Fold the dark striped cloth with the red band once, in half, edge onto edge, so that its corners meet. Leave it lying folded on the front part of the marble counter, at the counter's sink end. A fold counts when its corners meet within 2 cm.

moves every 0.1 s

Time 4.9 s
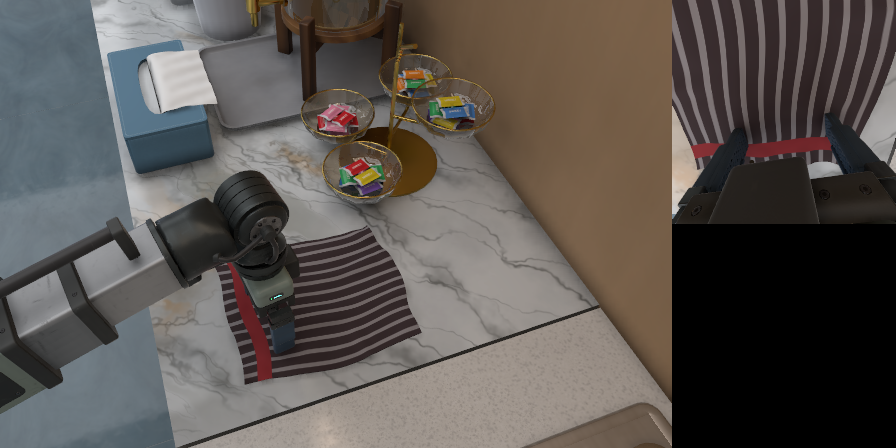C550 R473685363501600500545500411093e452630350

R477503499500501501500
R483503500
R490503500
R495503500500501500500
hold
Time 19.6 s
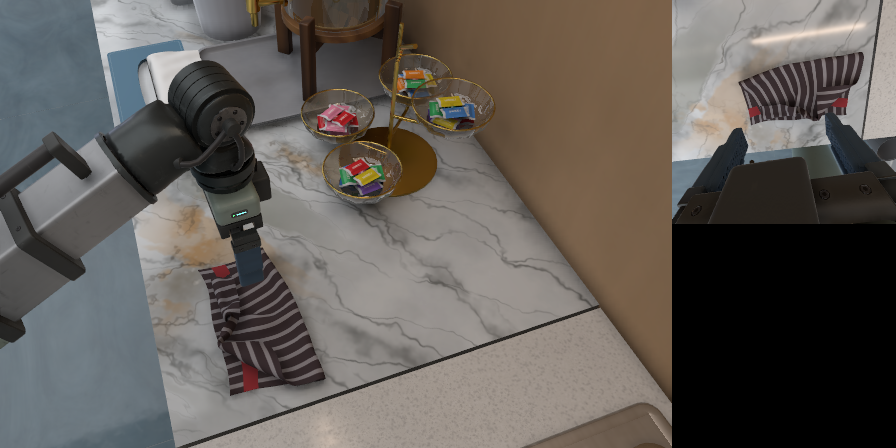C550 R468653369500600500538500408094e449604355

R503513487500501500460
R507524477499501500460
R507532476499501499500
R505537481499502499460
R503539487499502500460
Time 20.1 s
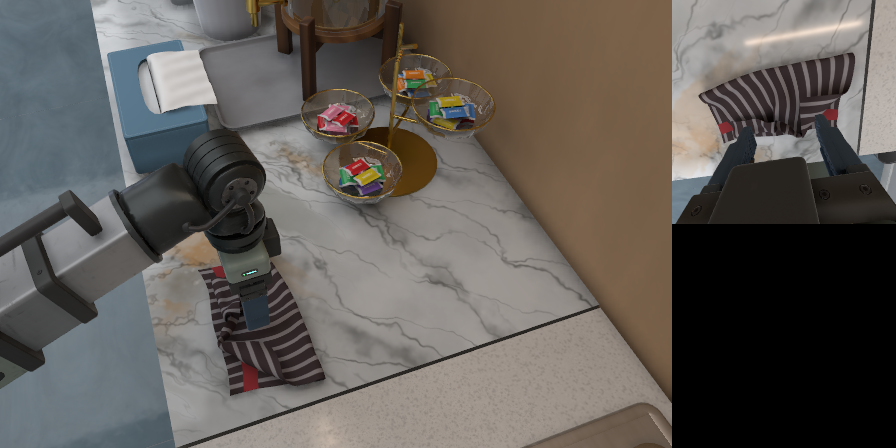C550 R471669358500600499536499407067e450616347

R503539491499502500460
R502533495499501499460
R500525498499501499460
R500517499500501500467
R500510499500500500540
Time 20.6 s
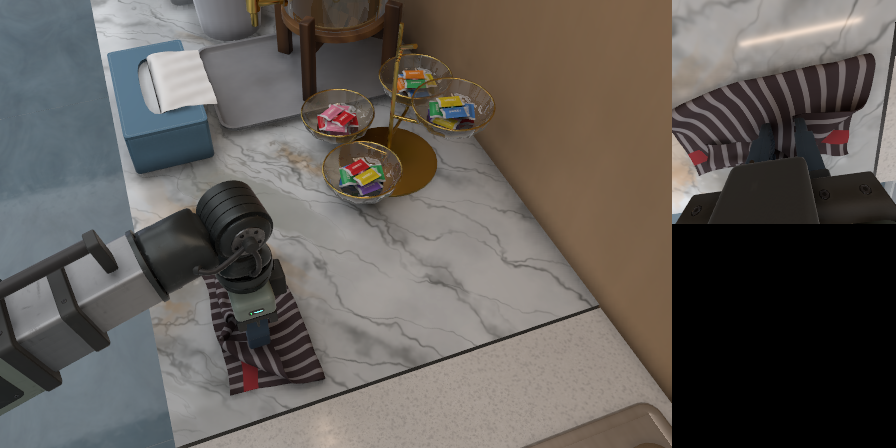C550 R471684356501600498534498406022e450630345

R501504498500500500540
R501501497500500500540
R502501496500500500540
R502501495500500500540
R501501495500500500540
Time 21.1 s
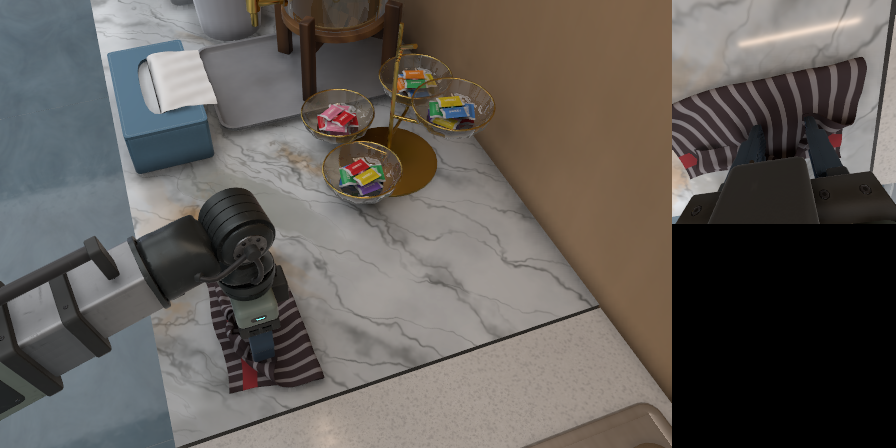C550 R472684354501600498534498406053e450630343

R501501496500500500540
R502501496500500500537
R502501495
R502501495
R501501496
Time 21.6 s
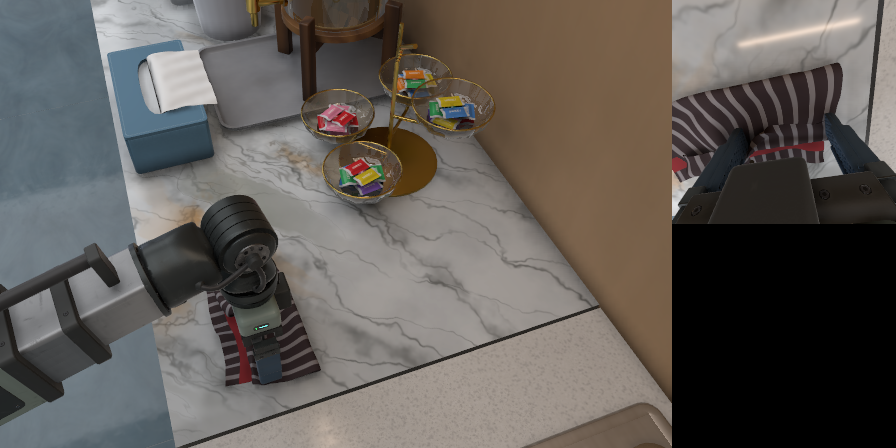C550 R473684352501600498534498406094e451630341

R501501496
R501500495
R499498496
R496496496
R490493494
